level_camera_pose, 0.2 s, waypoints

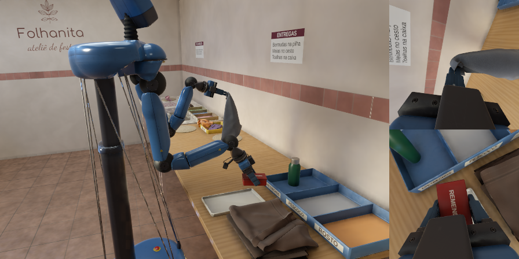R 272 609 1215, 54 84 -3, -6 0 -100, 66. L 178 263 1700, 92 34 19, -31 94 -16, 2. Base. Camera 720, -1 28 96, 100 4 0
R568652554554584497494500400066 L544566675592534519469594484002 B500500500

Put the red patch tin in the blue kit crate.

R576652556555584502503500400056 L544566675592534519469594484000
